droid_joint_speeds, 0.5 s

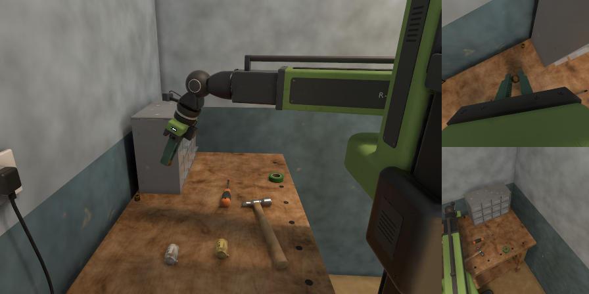R joints -77 90 0 -64 0, 211 703 1085, 10 42 -90, 97 -22 0, 20. Torso joints 816. Camera -568 486 1418, 94 6 -35, 7 -100 0

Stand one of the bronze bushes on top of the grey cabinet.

[0.00, 0.001, 0.00, 0.00, 0.00, 1.00, 0.100]
